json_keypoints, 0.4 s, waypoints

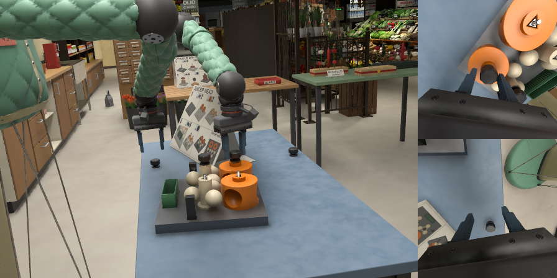R 456 252 932, 0 -1 -100, -94 -35 0, 62. L 769 73 959, 0 0 -100, -81 -58 0, 46. Base. Camera 870 -1137 1354, -14 95 -27, 99 12 -8
{"right": {"points": [455.7, 252.6, 1052.1, 494.1, 266.2, 932.0, 416.9, 237.8, 932.2]}, "left": {"points": [769.2, 73.0, 1079.4, 741.9, 53.3, 959.5, 795.8, 91.9, 959.2]}, "base": [0.0, 0.0, 0.000]}

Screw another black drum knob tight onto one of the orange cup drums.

{"right": {"points": [435.1, 335.4, 1027.1, 466.0, 362.3, 907.1, 404.2, 307.9, 907.2]}, "left": {"points": [769.4, 72.9, 1079.2, 765.4, 39.7, 959.3, 772.9, 105.5, 959.2]}}
